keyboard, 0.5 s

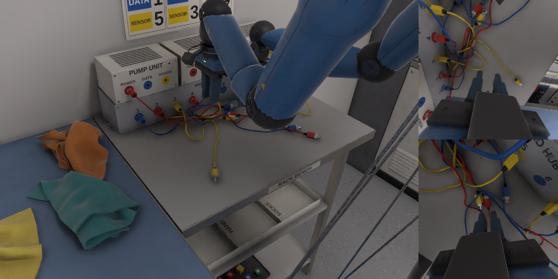R 118 566 988, -18 98 0, 1 0 100, 14. L 13 482 867, -3 100 -2, 57 0 -82, 26. Base. Camera 629, 1 59 81, 100 -2 0

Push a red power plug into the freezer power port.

R> d2 f23 w1 q1 l4
